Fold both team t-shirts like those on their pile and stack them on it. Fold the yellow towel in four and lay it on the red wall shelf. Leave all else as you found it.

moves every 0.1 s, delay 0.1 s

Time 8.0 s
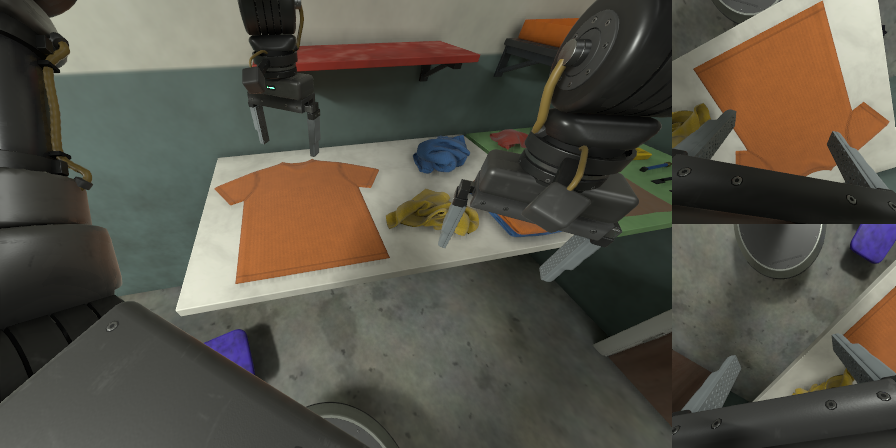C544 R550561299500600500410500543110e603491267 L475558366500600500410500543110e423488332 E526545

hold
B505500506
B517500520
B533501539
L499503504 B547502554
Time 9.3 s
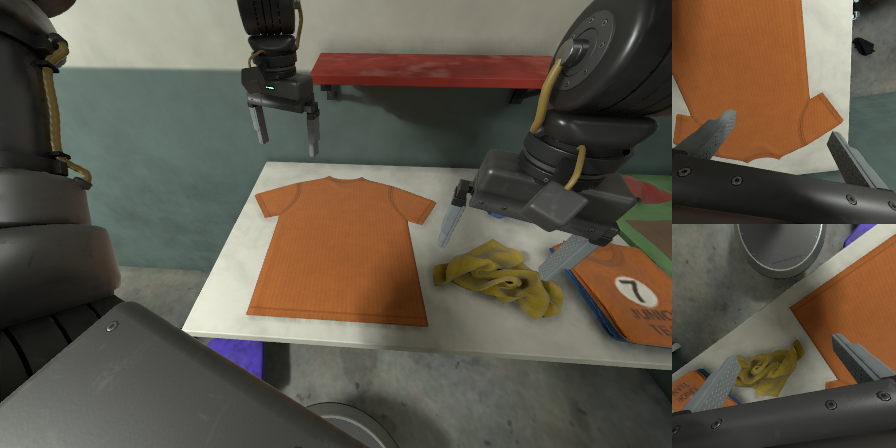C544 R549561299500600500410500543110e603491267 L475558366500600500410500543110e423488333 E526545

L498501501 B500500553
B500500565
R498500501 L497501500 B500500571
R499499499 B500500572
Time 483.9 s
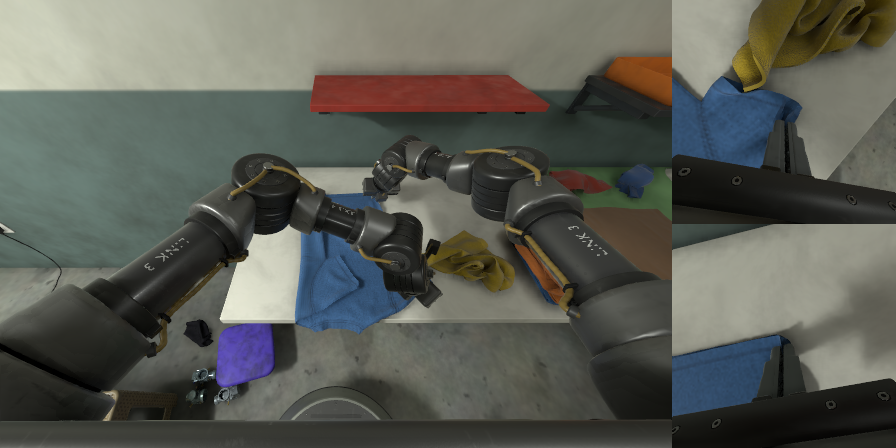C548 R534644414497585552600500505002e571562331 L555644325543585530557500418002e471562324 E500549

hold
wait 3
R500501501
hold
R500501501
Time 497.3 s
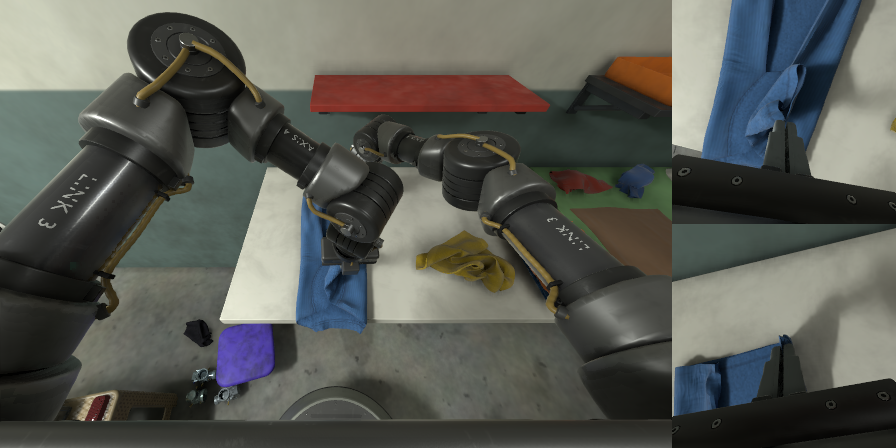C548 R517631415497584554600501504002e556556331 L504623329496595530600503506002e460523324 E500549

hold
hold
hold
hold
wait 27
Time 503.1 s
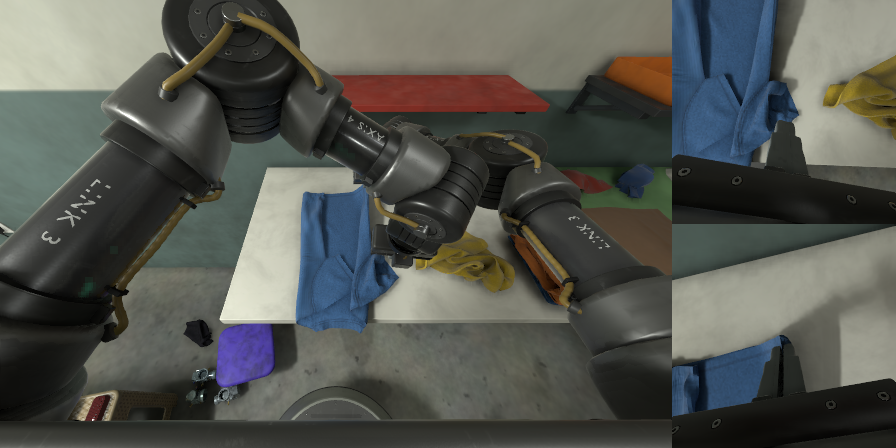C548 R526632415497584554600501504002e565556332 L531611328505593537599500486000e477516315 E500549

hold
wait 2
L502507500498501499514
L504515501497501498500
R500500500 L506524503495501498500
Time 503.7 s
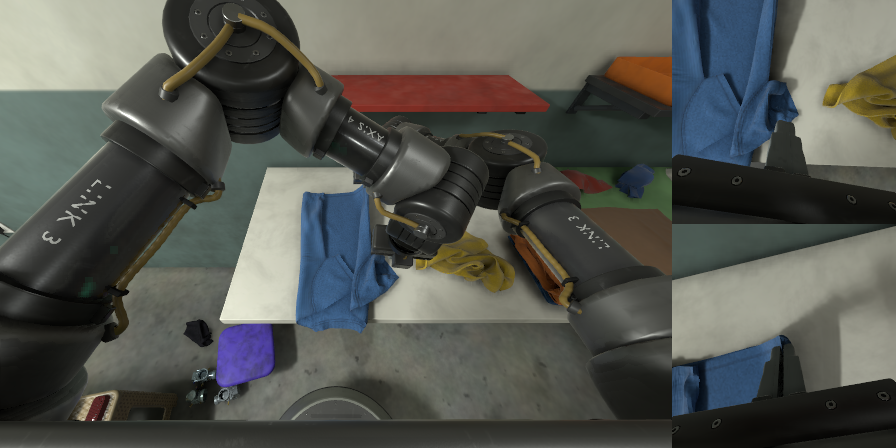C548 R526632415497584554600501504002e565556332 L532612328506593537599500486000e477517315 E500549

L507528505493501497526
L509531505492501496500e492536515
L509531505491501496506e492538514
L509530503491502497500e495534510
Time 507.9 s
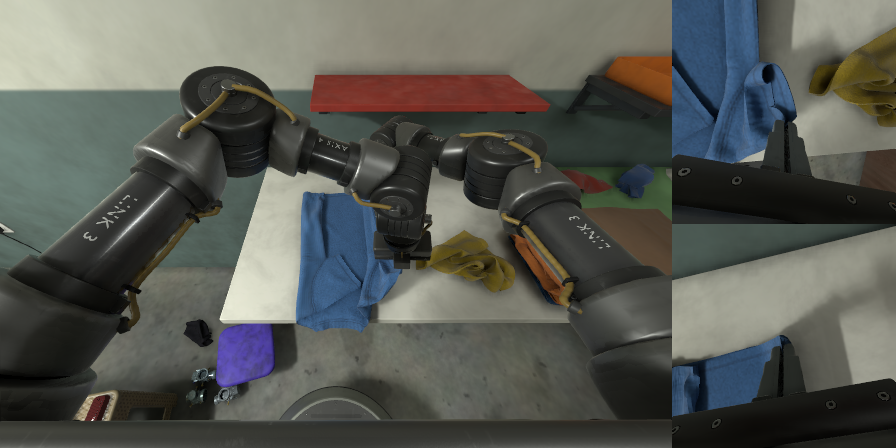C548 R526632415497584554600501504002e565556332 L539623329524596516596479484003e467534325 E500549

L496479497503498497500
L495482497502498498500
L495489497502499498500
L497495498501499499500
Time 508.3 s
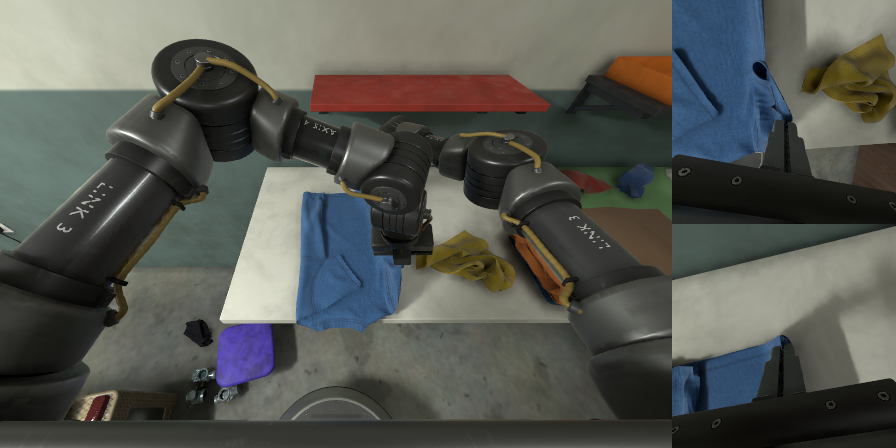C548 R526632415497584554600501504002e565556332 L538615328527594519596476485003e464528324 E500549

hold
hold
hold
hold
hold
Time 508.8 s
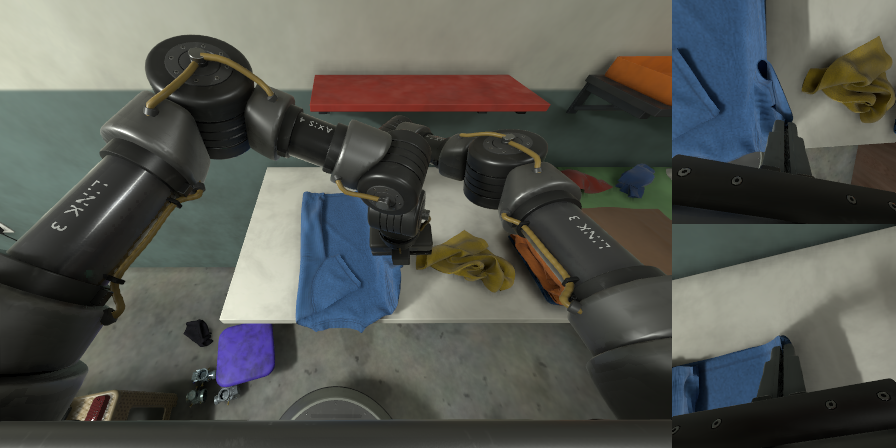C548 R526632415497584554600501504002e565556332 L537614327527594520596475486003e463527325 E500549

hold
R499499500 L495500499501498499500
R497498500 L490500498502496499500
R494498500 L483502497503494499500
R491498500 L480503498504494500500
R491498500 L476504498504493500500
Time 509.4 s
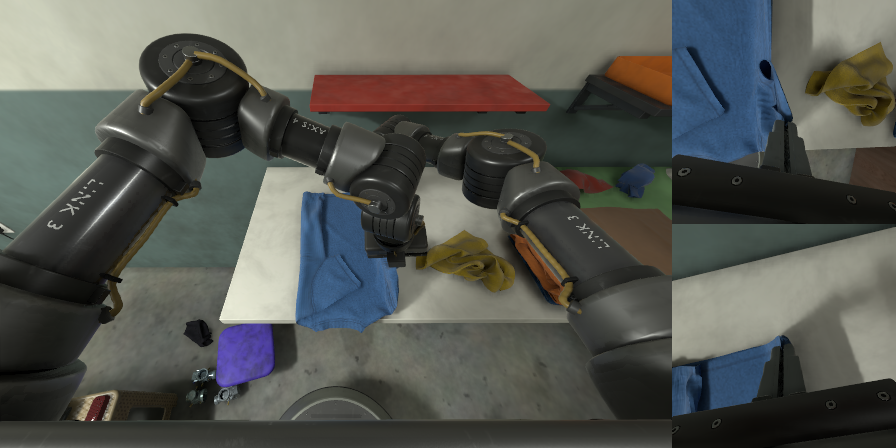C548 R525631415497584554600501504002e564556332 L534615327527593524596475490003e461527325 E500549

R491499500 L476503499503493500500
R491500500 L477505498500493500500
R490501500 L478506498498494500500
R490501500 L477507498496494500500
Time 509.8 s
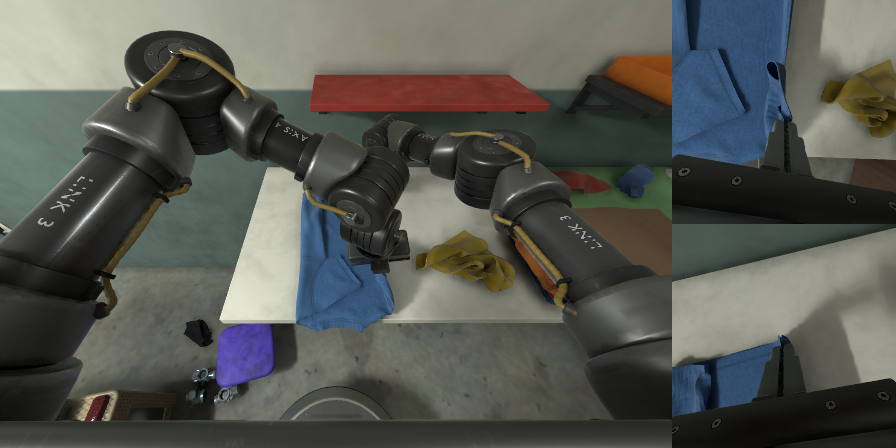C548 R521631415497584554600501504002e561556332 L526616326525592529597475496003e457526326 E500549

R489500499 L476508499496494500500
R489500499 L476509499496494500500
R490501499 L476509499496495500500
R490502500 L477509499496495500500
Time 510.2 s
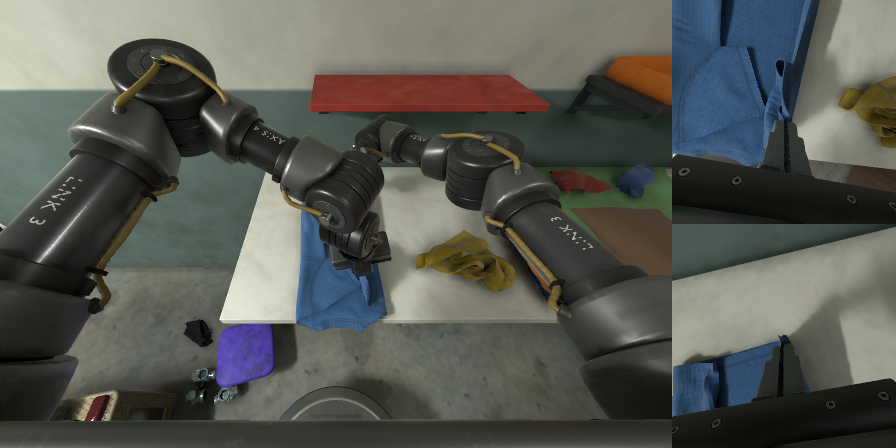C548 R517631415498584554600500504002e557556332 L516619326523594527597475506003e449529328 E500549

R490502500 L478510500496495500500
R490503500 L479512500496496500500e482506503
R491504499 L480513500496497500500
R491504499 L481512500496497500500
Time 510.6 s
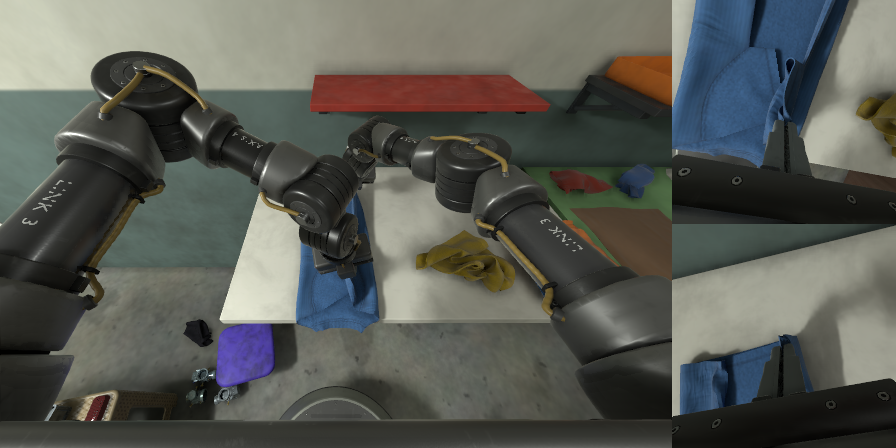C548 R513632415497584554600501504002e552557331 L507623326521595523596475514003e441532330 E500549

R492505500 L481513499496497500500
R491506500 L481513499496496499500
R491507500 L481514499496496499500
R490508500 L482514500497497499500
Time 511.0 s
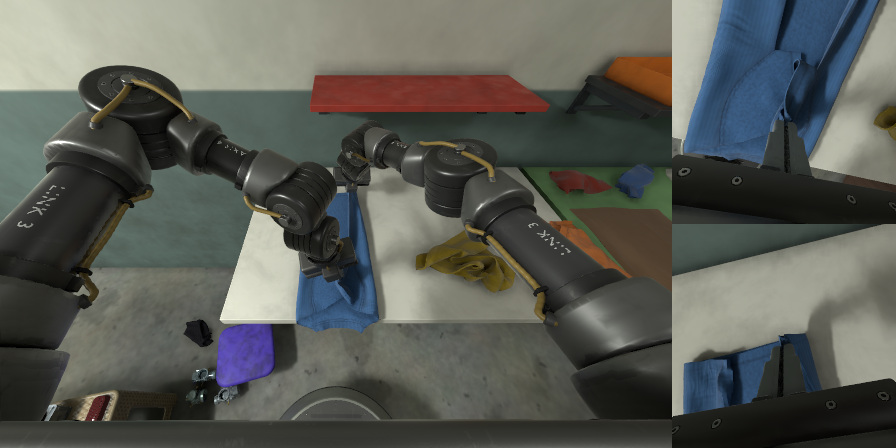C548 R510635414498584554600501504002e548559330 L500629325521596519595476519003e434536331 E500549

R491509500 L484516499497498500500
R494509499 L487514498498498500500
R496507499 L491510498498498500500
L496505499
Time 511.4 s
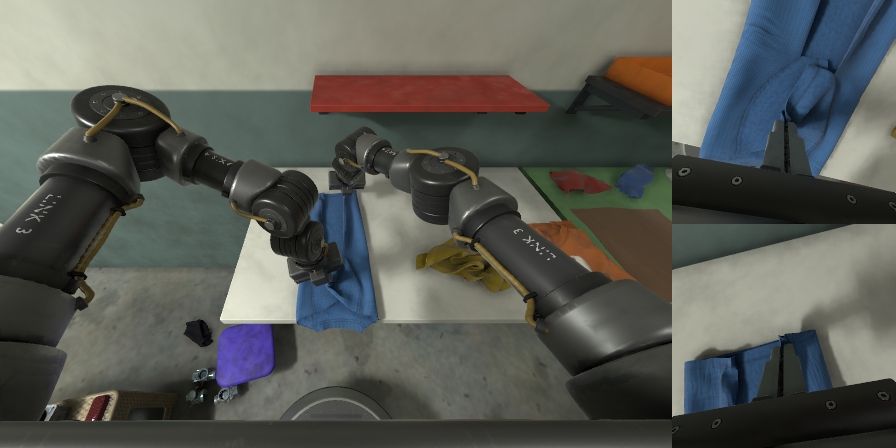C548 R507638414497584554600501504002e543562329 L494635325521596516594476523003e427541331 E500549

hold
hold
hold
hold
R500501500 L497501501500500504500
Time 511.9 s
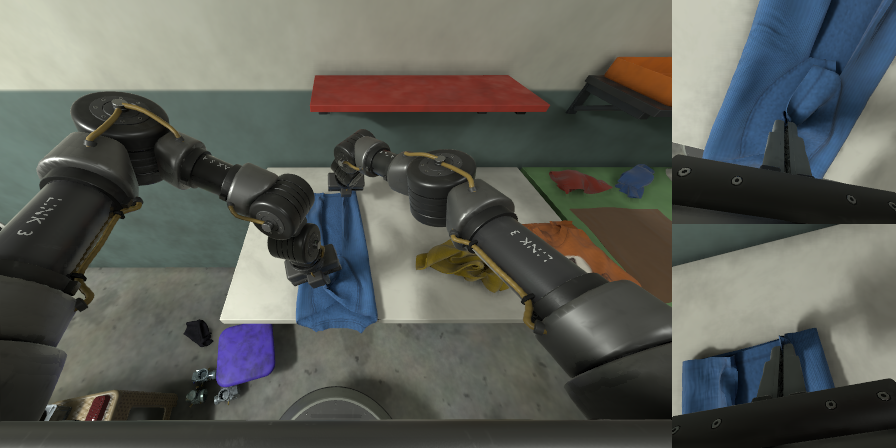C548 R506639414497584554600501504002e542563329 L492636325521597515594476524003e425543331 E500549

R500502501 L494502503500500508500
R499504501 L492505504500500511500
R500505500 L492507505500499511500
R499506499 L494510503500499507500
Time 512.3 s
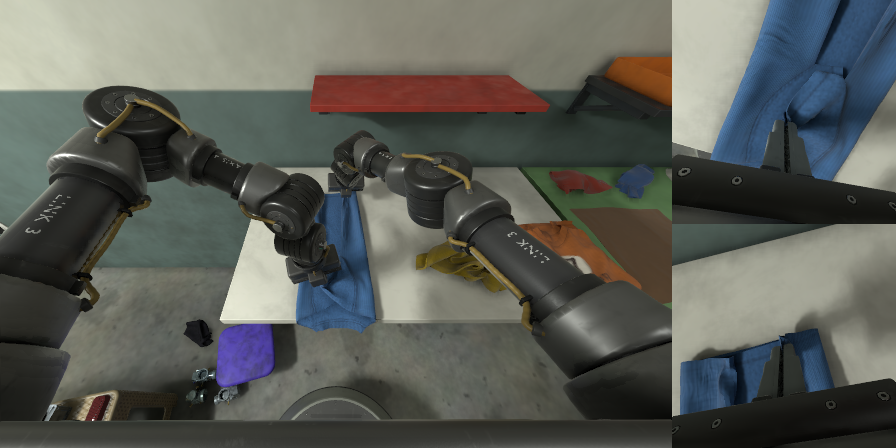C548 R506640415497584554600501504002e541563328 L490637326511598515596486524003e430541331 E500549

R499506500 L496511502500500503500
R499505500 L497511500
L499508500
R500502498 L500505497
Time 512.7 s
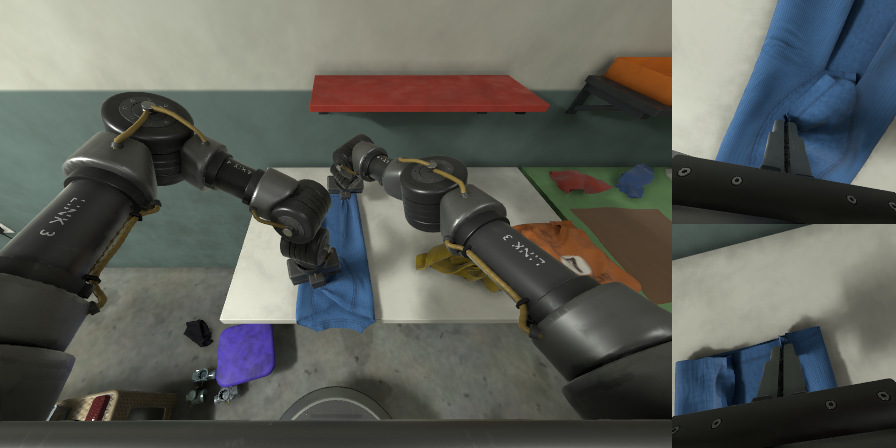C548 R506642414497584554600501504002e540565328 L489641327506599515596490524003e433543332 E500549

R501501496 L501502496
R502501494 L500500493
R503500493 L499500492
R502500491 L499500492
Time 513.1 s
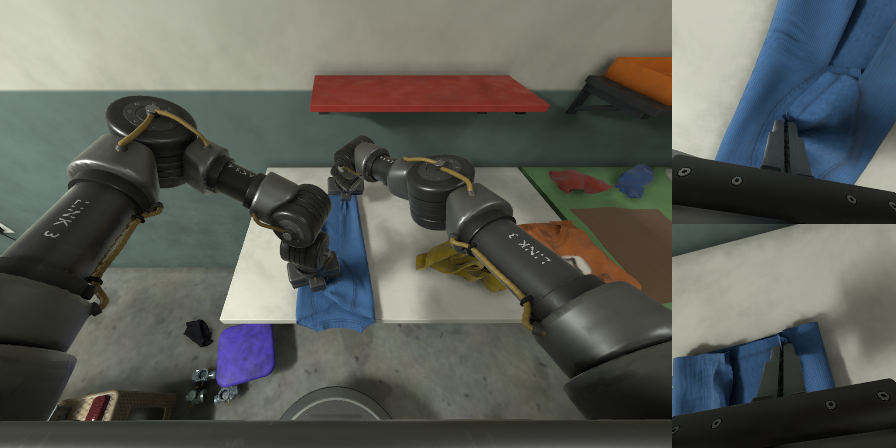C548 R506642413498584554600500504002e542565328 L489642325507599515596490524003e434544332 E500549

R503500491 L499500492
R503500490 L499499491
R503500490 L500499491
R503500493 L500500493
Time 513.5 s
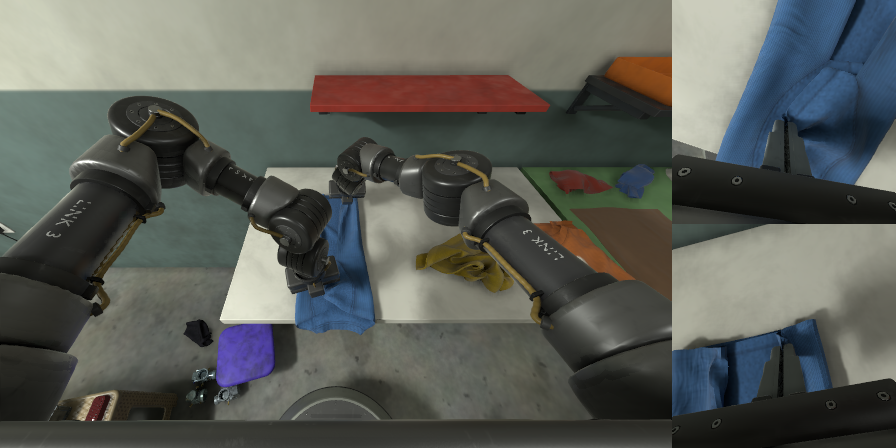C548 R507642410498584554600500504002e549564330 L488642322507599515596490524003e435544332 E500549

R502500496500500500514 L500500495500500500515
R500500499500500500506 L499499497500500500505
R498498500500500500513 L498496499500500500511e501493499
R496495500e495493500 L497492500
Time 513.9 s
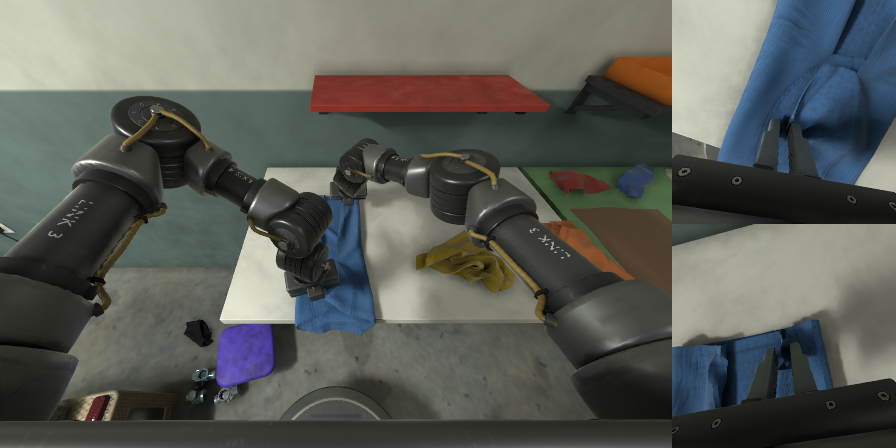C548 R508642408497584554600500504010e552563330 L488642320507599515596490524006e435544332 E500549

R494493499500500500516e494492500 L496489500500500500517
R492488500 L494487499
R490487499499500500504 L491487497499500500504
R491483501 L490485497
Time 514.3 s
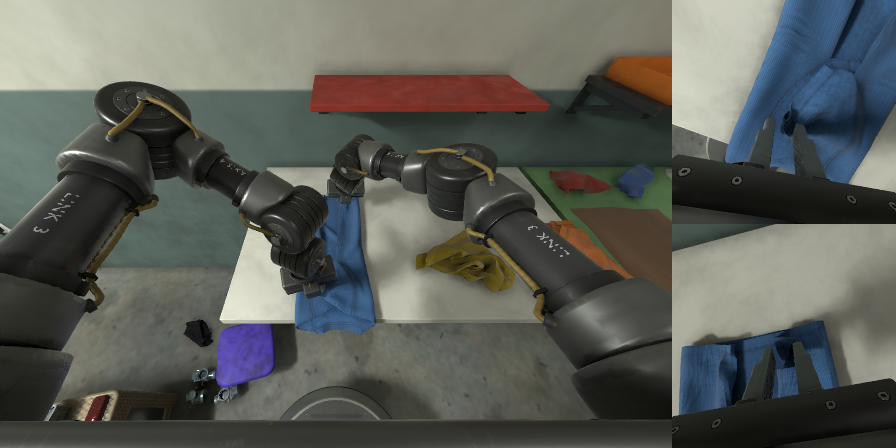C548 R505639408497584554600501504027e550561330 L486637320507599515596490524026e434540332 E500549

R494483500 L489483499500499500500
R498483499 L490483501500498500500
R500483498501500500503 L492483504500497500503
R502483497 L494483506499496501500
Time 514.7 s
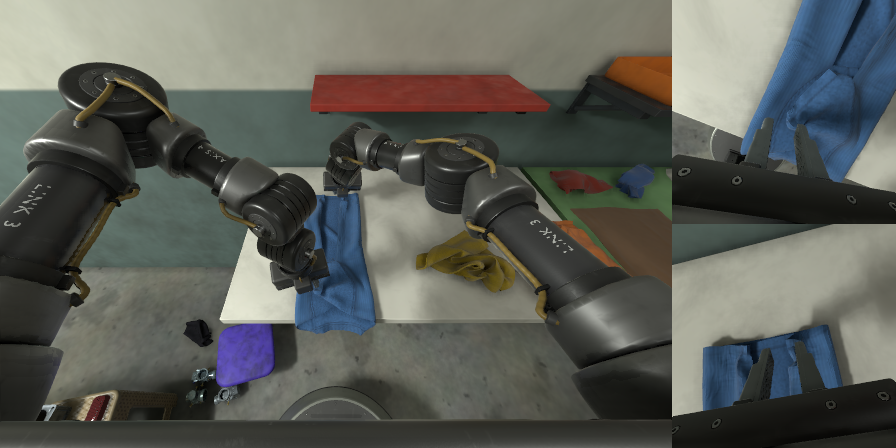C548 R503633408498584554600500504030e548557330 L482631320507599515596489526029e430534331 E500549

R502484497500500500500 L496483507
R502488497 L497486507500498500500
R501493498 L498491505500498500500
L499496502
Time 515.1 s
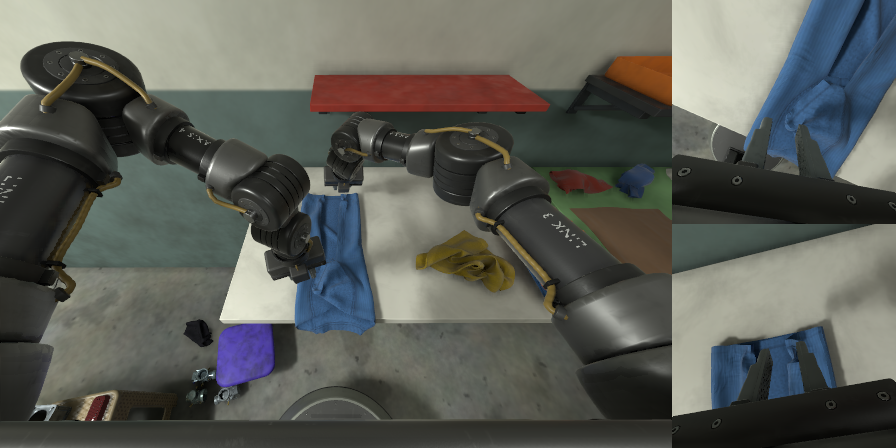C548 R504627407497584554600501504030e551553331 L480625322506599515595490530029e426529329 E500549

hold
hold
R502500495498503502500 L498499504499498499500
R504500491497507504500 L496498508498494497505
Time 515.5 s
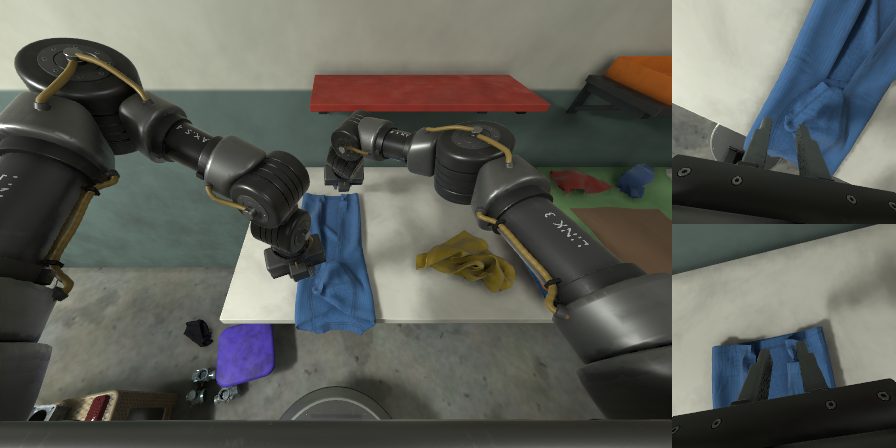C548 R504627406497584554600501504030e551552331 L480624323505599515595490531029e426528329 E500549

R506500488494511506500 L493496512497490496500
R507502486493514507500 L492496514496488495500
R508501485492515508500 L492496516496487495497
R508501483492516509505 L492497516495486494500
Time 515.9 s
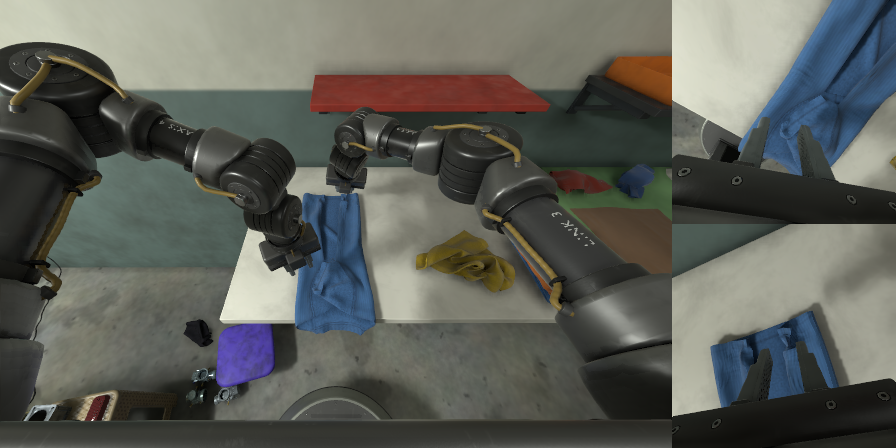C548 R506627402498587549599508491030e554552331 L478623327508599512590487541034e419529328 E500549

R508501484492515509500 L493497517496486494500
R508502485492516509500 L493498517496486494500
R508501486491516508497 L494499517496486495500
R508500488491516508500 L494500518495486495500
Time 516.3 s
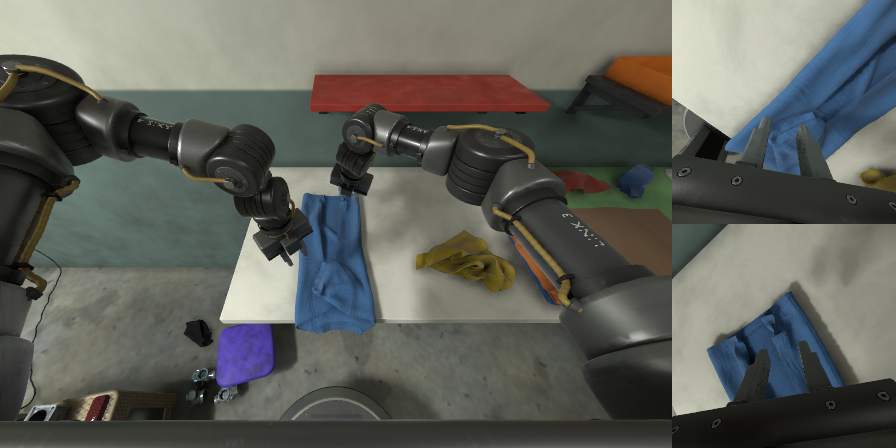C548 R509627396496592539592518466035e558554332 L475622334515599508578483560031e409531327 E500549

R507499489491515509500 L495500519495486494500e485504496
R506500489492515509500 L495500520495486494505e486505496
R505500490492515509500e509495501 L496499520496486494500
R503501490492515508500e507493500 L498498519496486495500
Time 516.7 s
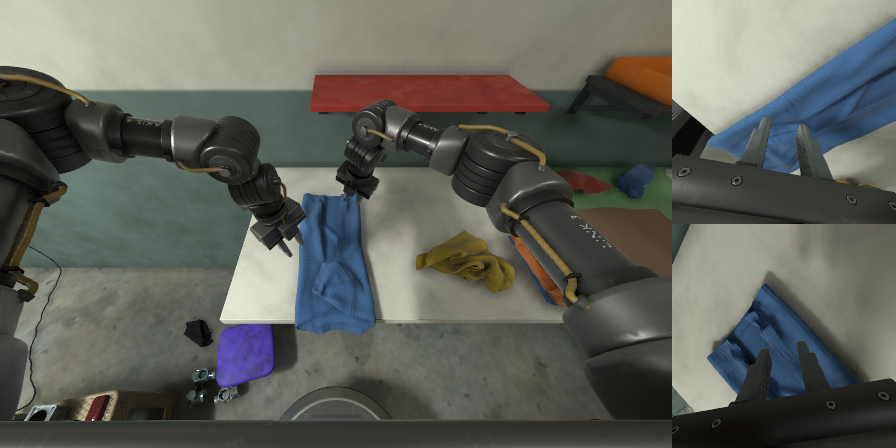C548 R512627392493595530582523448032e562555332 L473622340520598505566483573031e403533325 E500549

R503499493492516508500 L499498518496486495500
R502500494492516509500 L500499518496486494500
R502500496492516509504 L501500519496487494500
R501501497492516509500e504501500 L501500520496486494500
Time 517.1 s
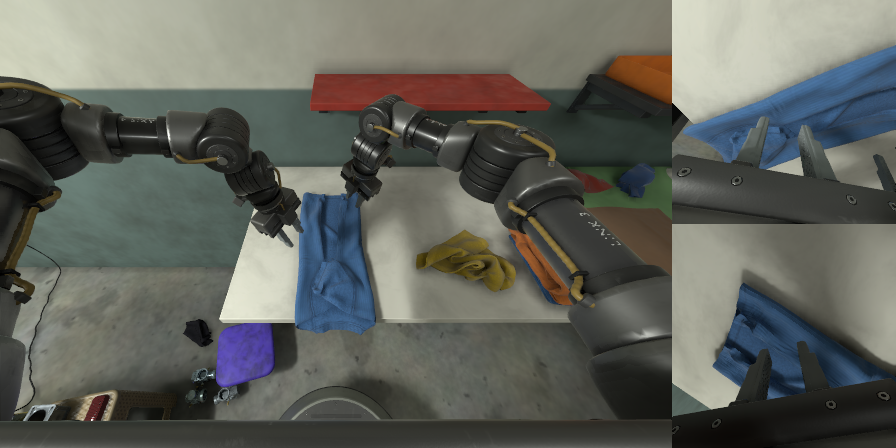C548 R513627389486597521564525427032e565553332 L473621349528596503547483586036e400536324 E500549

R499500498493516509500 L501500519496486495500
R500501499494516509500 L500501519497485495503
R500502499494516509500 L500502519497486495500
R501501500494516509500 L501502520497486495495
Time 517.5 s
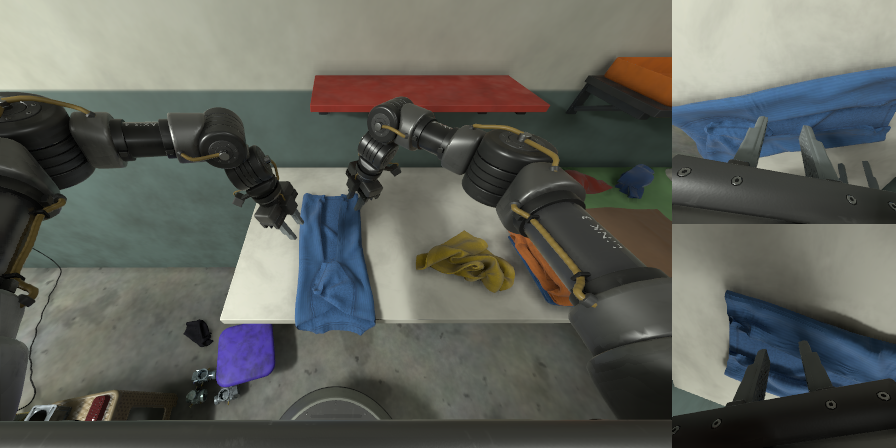C548 R513628388479596516544524413036e567555332 L473622357534594504529485595039e398540324 E500549

R500501500495516509500 L502503520497486495500
R500501500495516509503 L503504520497485495500
R500502500494516509500 L503505520497485495500
R500501501494516509497 L503505521497486495500
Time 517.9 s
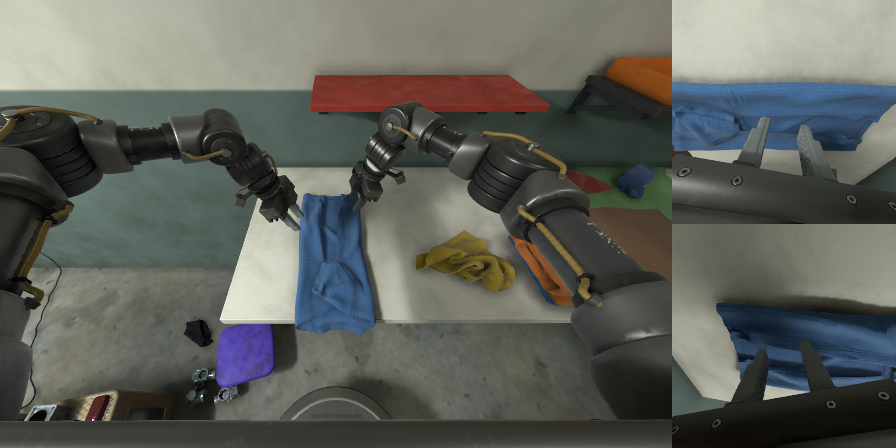C548 R513628388471594515520521404039e571559331 L474624364539592507509489599034e398544325 E500549

R499503501494517509500 L503505522497486494500
R499503501495517509500 L504506522497485494500
R499503501495516509500 L504506522498485495504
R499504501494516509500 L504507522498486495500
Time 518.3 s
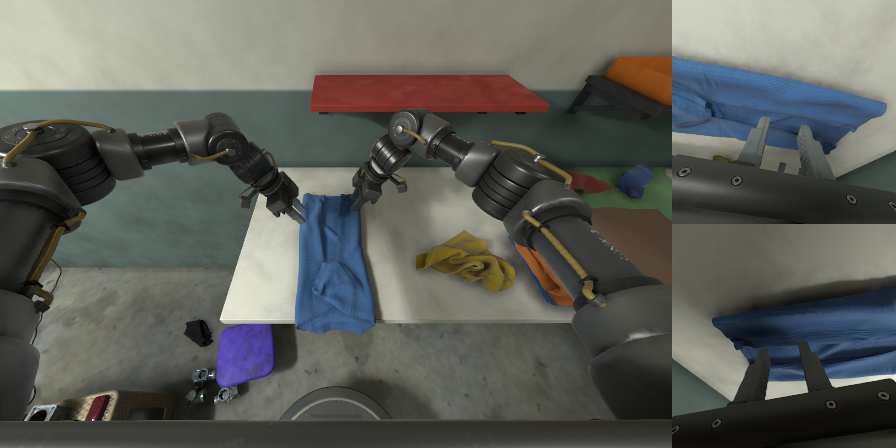C548 R513629388464592515499516401035e575563330 L475625372543589510491493599034e399549325 E500549

R500504502494516509500 L504508523497486495500
R499504502494516509500 L504509523497486495500e509509502
R499503503495516509500 L503508523497485495497
R500504503495516508500 L502508522497486495500
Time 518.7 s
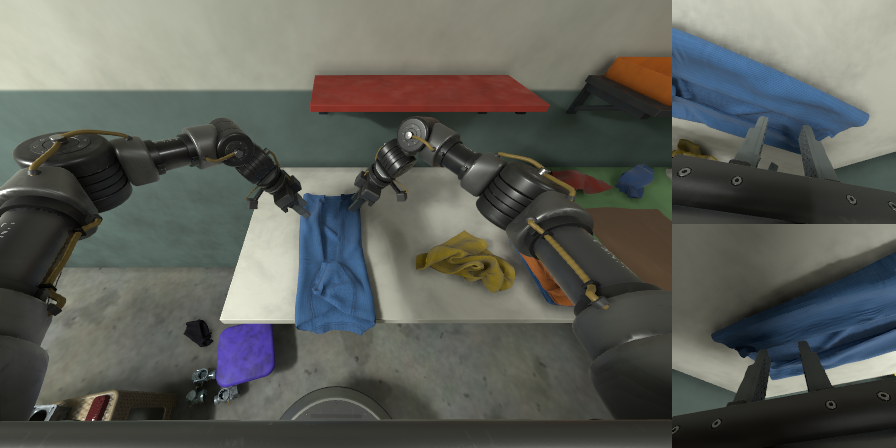C548 R512631389456588517476506403035e579569329 L476629381547587515472498596038e402553326 E500549

R500502503496513507500 L503507518498488496500
R499501502497509505500e506504498 L503505512499492497500
R500500501498505503500 L501503506500495498500
R500500501 L500500502500498499500
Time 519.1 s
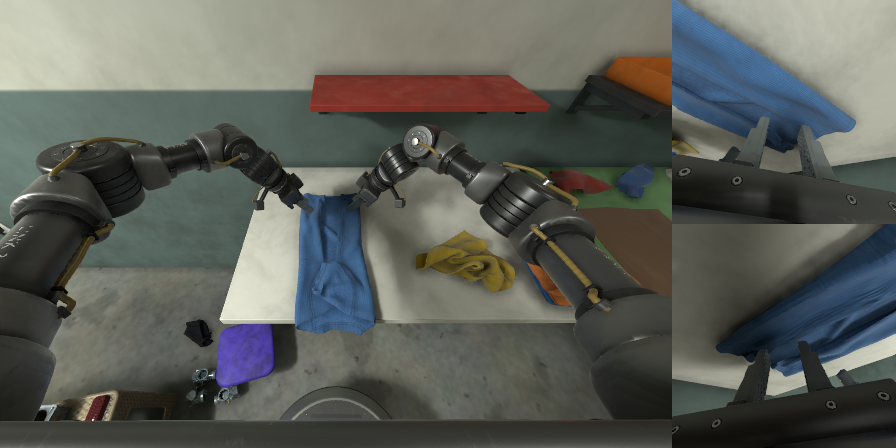C548 R512632390451585520458497409035e581573327 L477632388549585520456503590035e405557327 E500549

L500499500
hold
hold
B504500500
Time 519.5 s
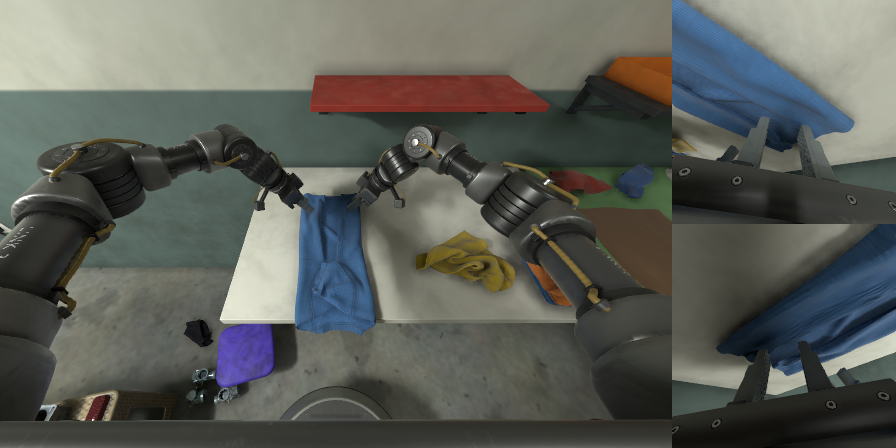C548 R512632390451585520457496410035e582572328 L477632388549585521456504589035e405557327 E500549

B515500500
B528500500
B534500500
B528500500
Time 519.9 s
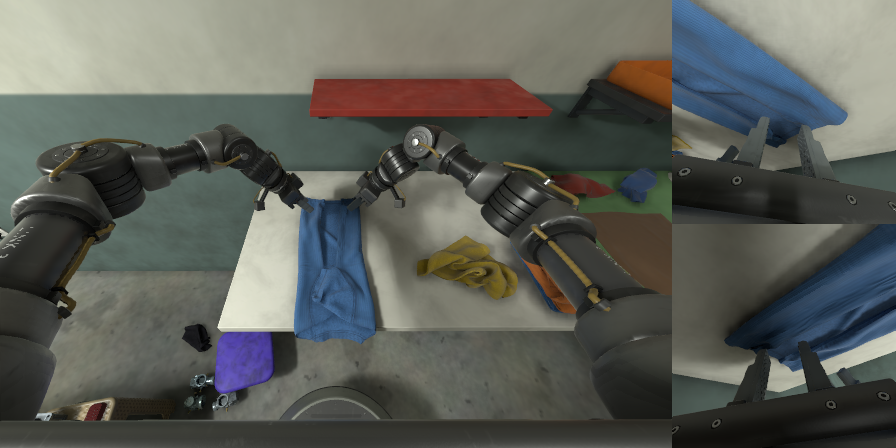C547 R512631391451585520457497410035e582573327 L478631389549585521456503590035e405558326 E500549

hold
hold
hold
R500494490
